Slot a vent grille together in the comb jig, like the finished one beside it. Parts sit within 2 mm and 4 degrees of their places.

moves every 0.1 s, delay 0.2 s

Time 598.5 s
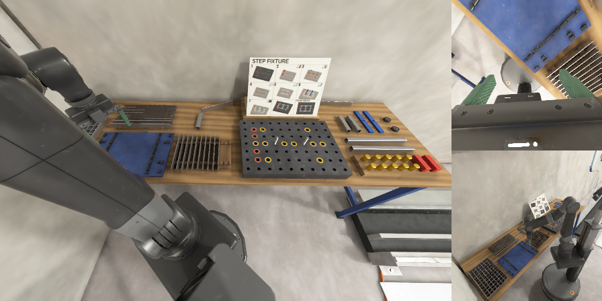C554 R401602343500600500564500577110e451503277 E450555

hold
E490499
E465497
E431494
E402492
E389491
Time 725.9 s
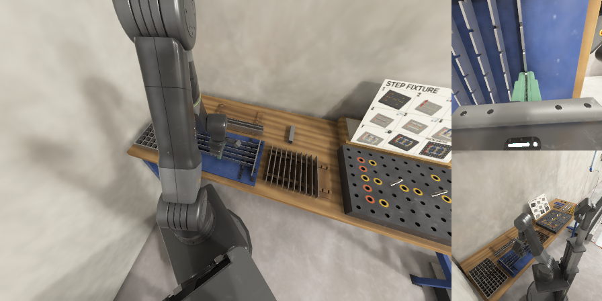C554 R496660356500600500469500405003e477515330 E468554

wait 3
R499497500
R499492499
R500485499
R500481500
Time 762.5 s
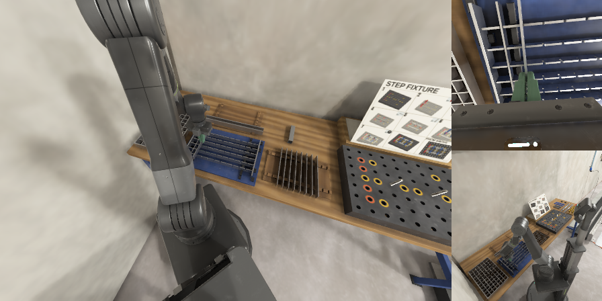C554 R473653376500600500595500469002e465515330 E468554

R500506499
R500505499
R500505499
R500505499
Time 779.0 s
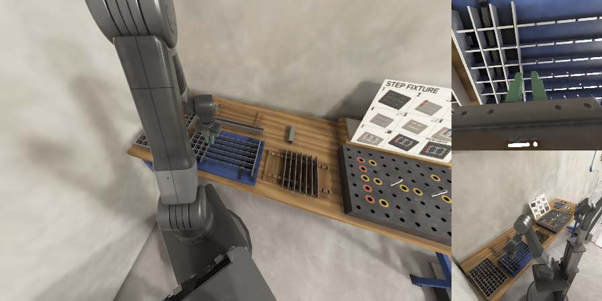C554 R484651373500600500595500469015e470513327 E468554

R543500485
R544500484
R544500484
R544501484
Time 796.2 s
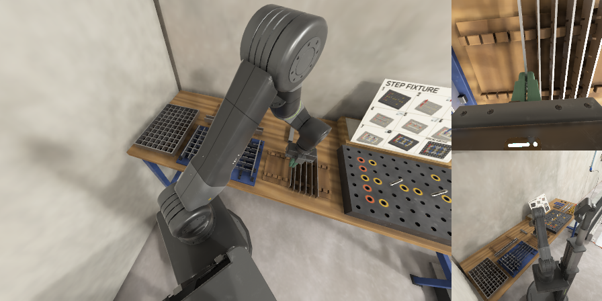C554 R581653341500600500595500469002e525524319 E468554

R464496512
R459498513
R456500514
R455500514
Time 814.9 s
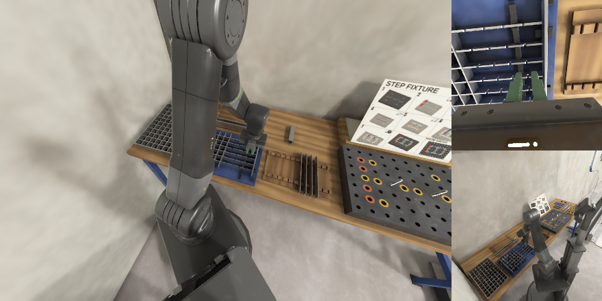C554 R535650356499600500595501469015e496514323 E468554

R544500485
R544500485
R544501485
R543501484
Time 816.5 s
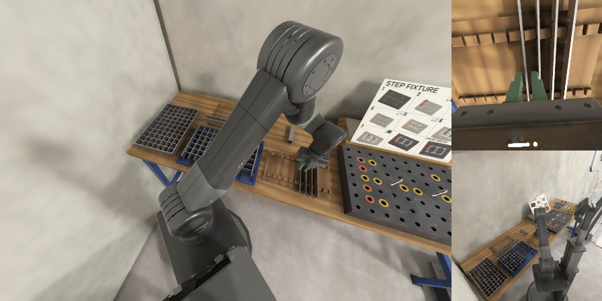C554 R593657337500600500595500469015e533529319 E468554

R499507500
hold
R499501500
hold
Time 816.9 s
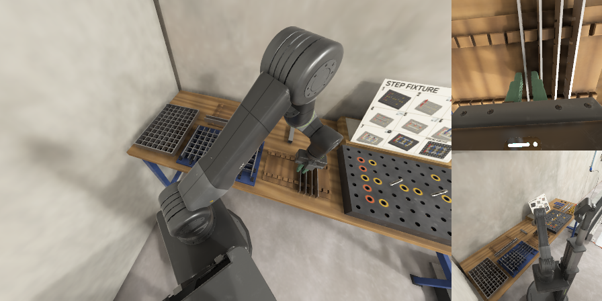C554 R593661337500600500595500469015e535531320 E468554

hold
hold
hold
R499499501
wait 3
R498499500500500500494
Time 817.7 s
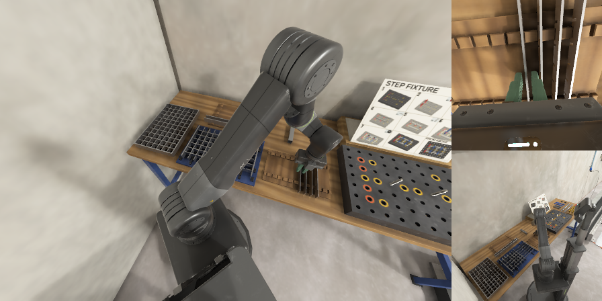C554 R593661337500600500595500469015e535531320 E468554

hold
hold
hold
hold
hold
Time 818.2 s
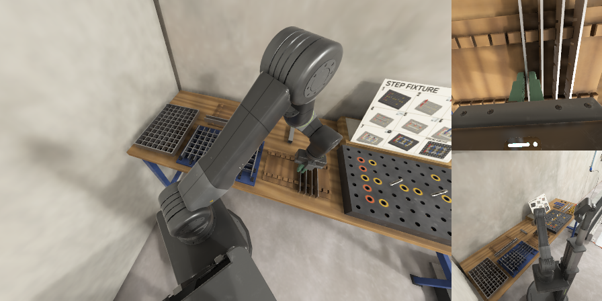C554 R593661337500600500595500469008e535531320 E468554

R499500500500500500492
hold
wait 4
R499496500
R499492500
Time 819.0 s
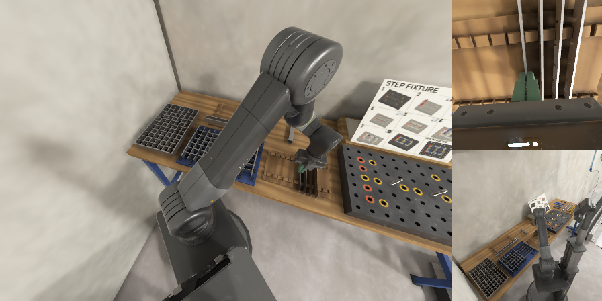C554 R593661337500600500595500469002e535531320 E468554

R499486500
R499481500
R497478501
R494479502
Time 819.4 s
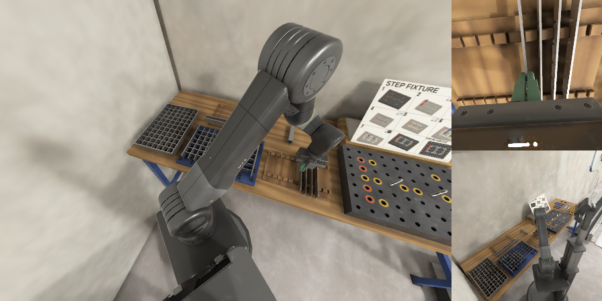C554 R593657337500600500595500469002e534530319 E468554

R485485504
R476492507
R467496511
R460498513
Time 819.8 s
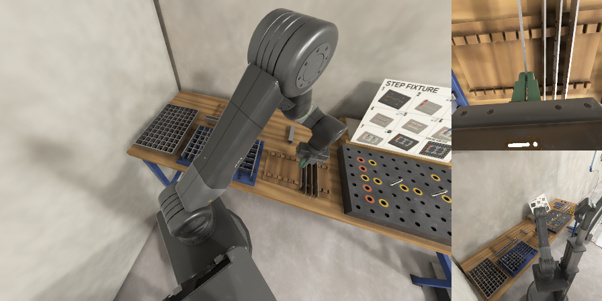C554 R589649339500600500595500469002e528525317 E468554

R456499514
R456499514
R456500514
R456500515
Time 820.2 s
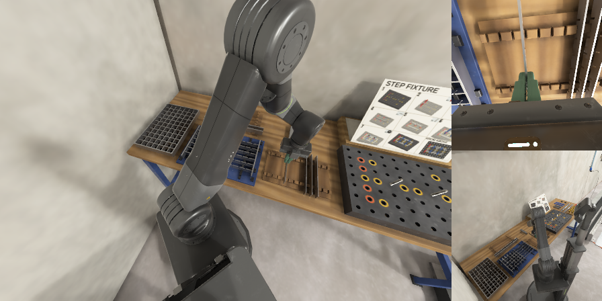C554 R572649344500600500595500469002e519520319 E468554

R456499515
R455499514
R456499514
R456499514
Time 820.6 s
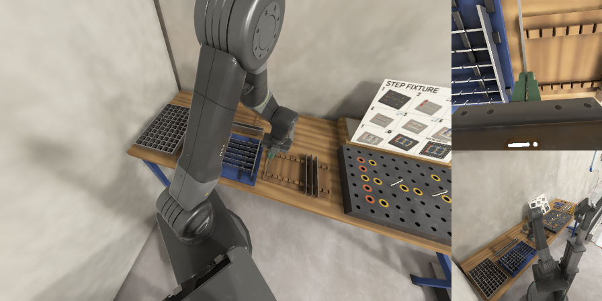C554 R554649350500600500595500469002e508516320 E468554

R456499514
R455499514
R456499514
R457499514
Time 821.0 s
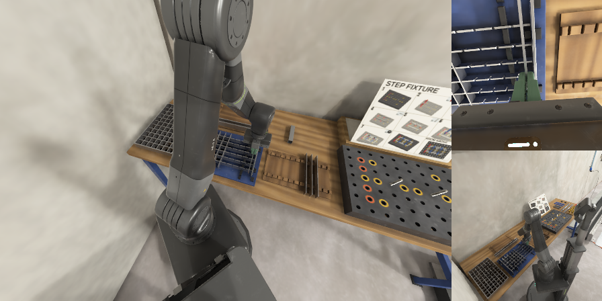C554 R535649356500600499595499469002e498514321 E468554

R461499512
R466499510
R473500508
R480502506
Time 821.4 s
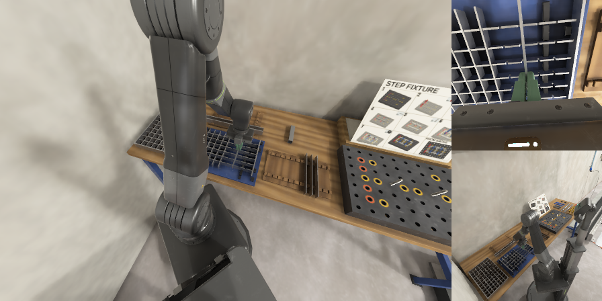C554 R518649362500600500595499469002e488512322 E468554

R488504504
R494506501
R498507500
R499507499
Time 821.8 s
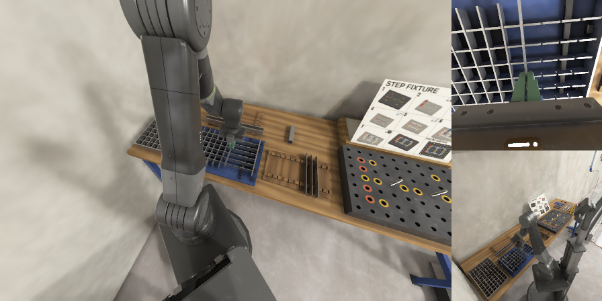C554 R511650364500600500595500469002e484512324 E468554

hold
hold
hold
hold
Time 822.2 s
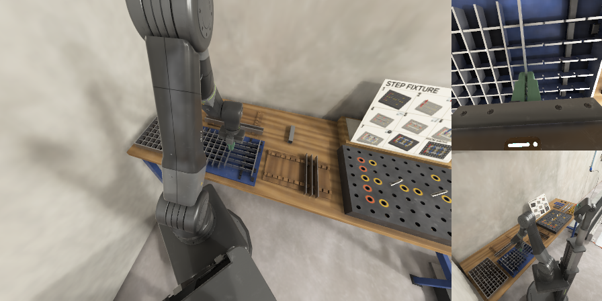C554 R510652364500600500595500469002e484513326 E468554

hold
R500500499
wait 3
R499501499
R499502499
R499504499
R499505499
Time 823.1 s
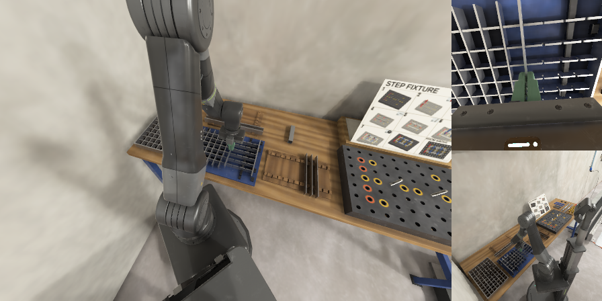C554 R510653364500600500595500469002e485514327 E468554

R499506499
R499506499
R499505499
R500504499
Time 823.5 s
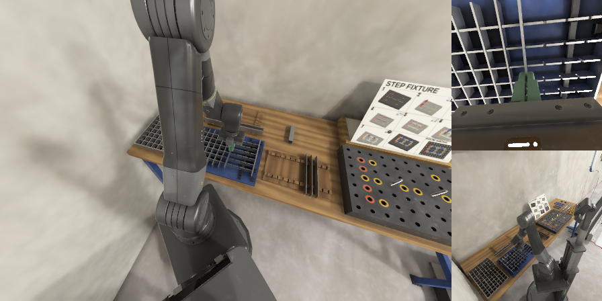C554 R510655364500600500595500469002e485515329 E468554

R500504500
R499504499
R499505499
R499504499
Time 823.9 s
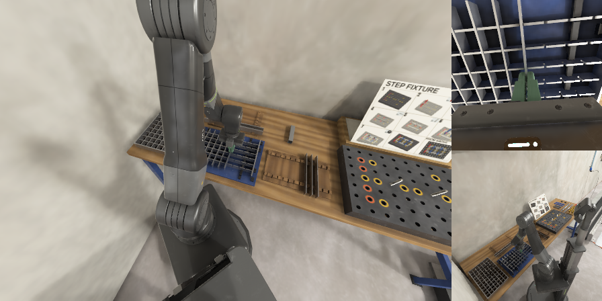C554 R510657364500600500595500469002e486516331 E468554

R500504499
R500503499
hold
hold
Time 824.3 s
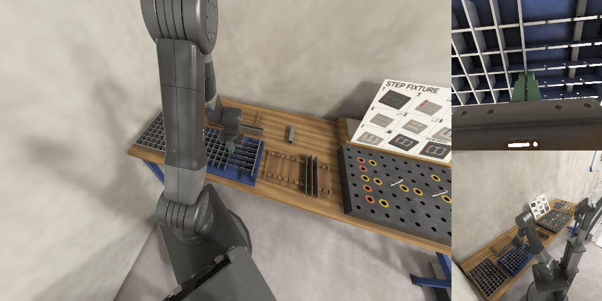C554 R510659364500600500595500469002e486517333 E468554

R499501499500500499514
R499501499500500499513
hold
hold
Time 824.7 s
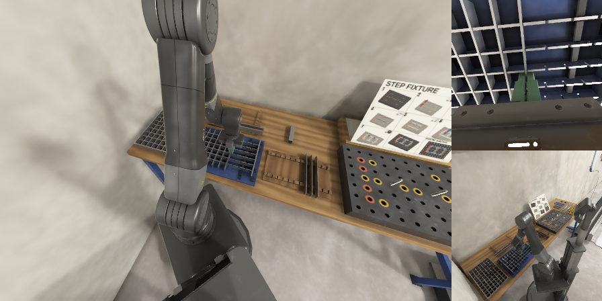C554 R510660364501600500595499469002e486517333 E468554

hold
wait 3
R500496500
R500491500
R499485499
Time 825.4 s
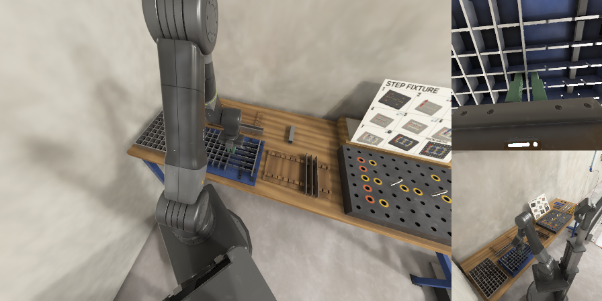C554 R510660364501600500595499469015e486517334 E468554

R500480498
R507481496
R516485494
R527492491
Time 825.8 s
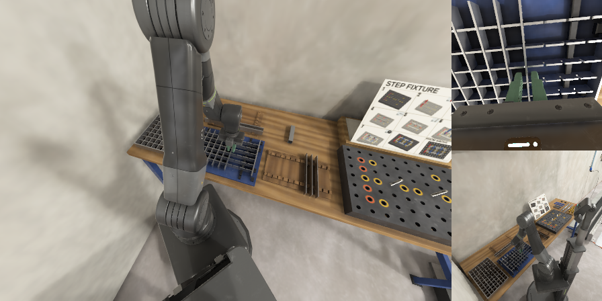C554 R510656364501600500595499469015e485514328 E468554

R535498488
R540501486
R543501485500500500500
R544500485
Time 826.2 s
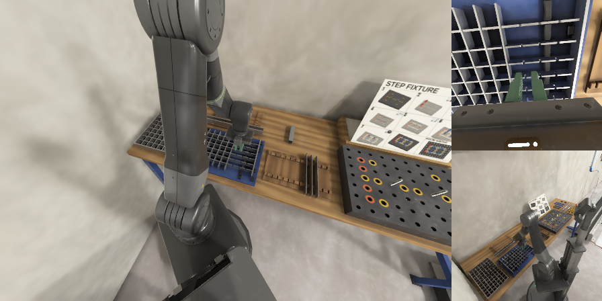C554 R521651361500600500595500469015e490513324 E468554

R544499485
R543500484
R543500484
R544500485
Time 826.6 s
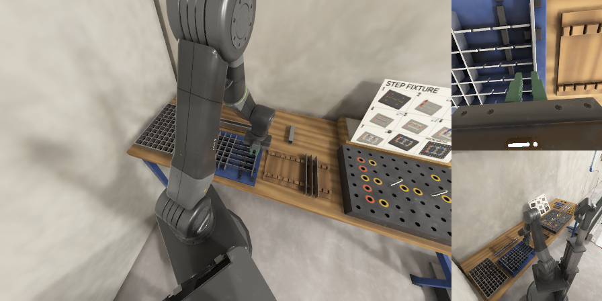C554 R540651355500600500595500469015e500515323 E468554

R544500485
R544499485
R543499485
R544500485
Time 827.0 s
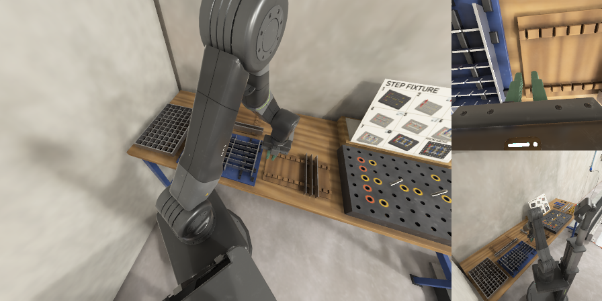C554 R557651349500600500595500469015e511518321 E468554

R544500485
R543499485
R542499486
R538500487
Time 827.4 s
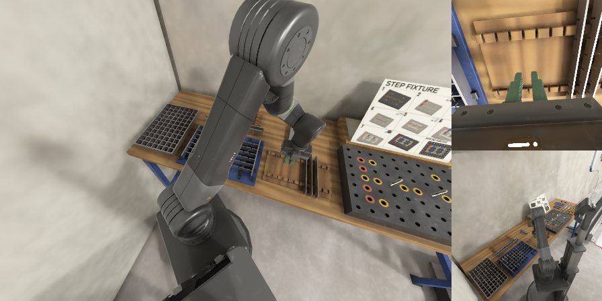C554 R578651342500600500595500469015e522522319 E468554

R532501489
R523504492
R514507495
R507511498
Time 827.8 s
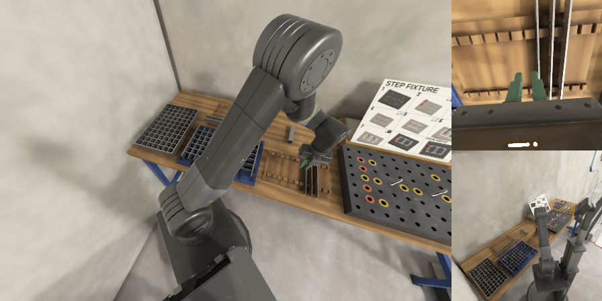C554 R595651337500600500595500469015e531527317 E468554

R502514499
R499514500
R498511500
R498509500
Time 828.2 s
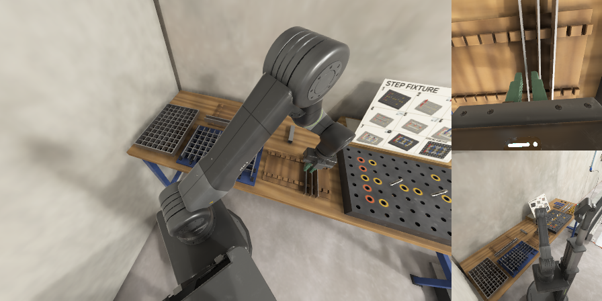C554 R599656335500600500595500469015e536531318 E468554

R499507500
hold
hold
hold
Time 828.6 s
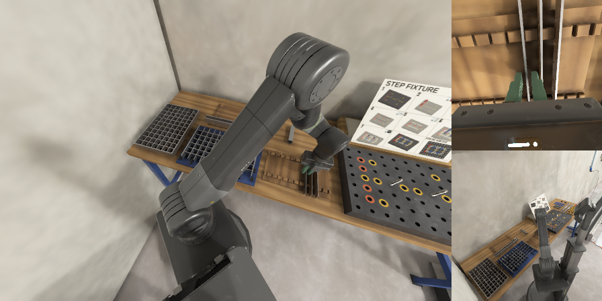C554 R599660335500600500595500469015e538533319 E468554

R499500500
hold
R499500501
hold
hold
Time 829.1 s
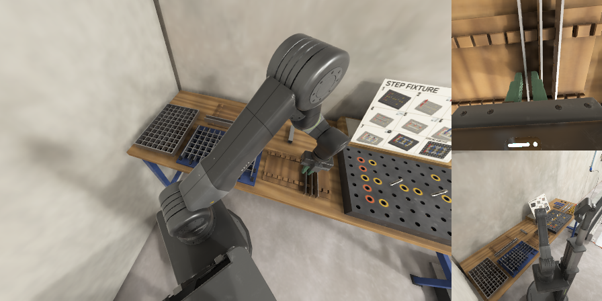C554 R599661335500600500595500469015e538533319 E468554

hold
R499500500500500500494
hold
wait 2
R498499500
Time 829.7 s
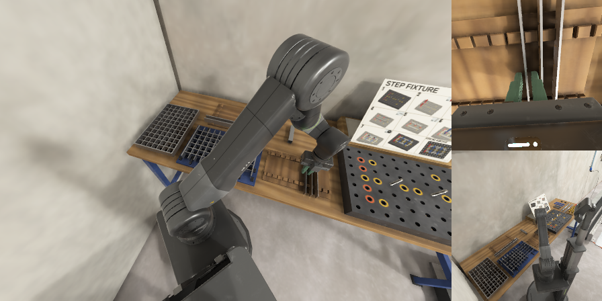C554 R599661335500600500595500469013e538534319 E468554

hold
R499499500500500500492
hold
hold
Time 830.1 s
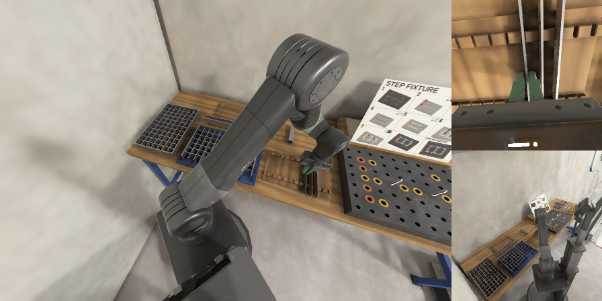C554 R599661335500600500595500469003e538533319 E468554

hold
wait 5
R499498500
hold
R499499500
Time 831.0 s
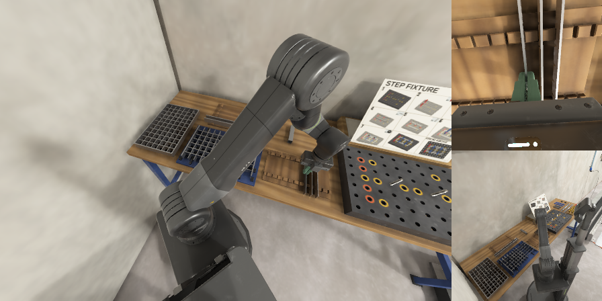C554 R599661335500600500595500469002e538533319 E468554

hold
R499499500
R498496500
R498491500
R499484500
R499480501
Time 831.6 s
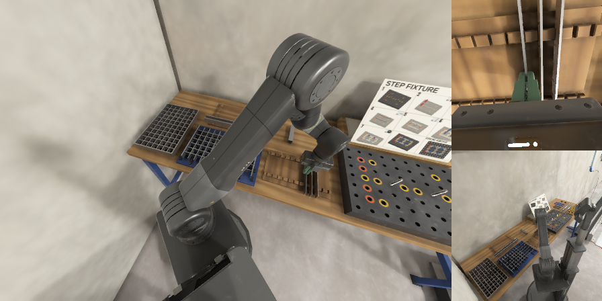C554 R599660335500600500595500469002e538533319 E468554

R496478501
R492480502
R481486506
R471493510
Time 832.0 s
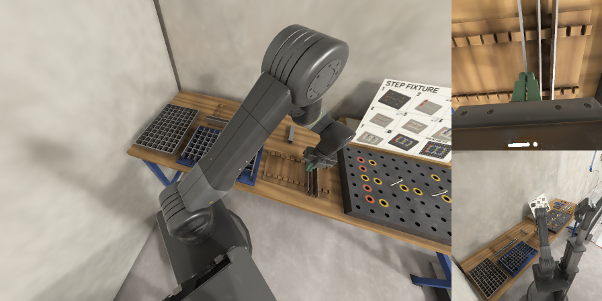C554 R598653336500600500595500469002e534529317 E468554

R462498513
R456499514
R454499515
R453499515
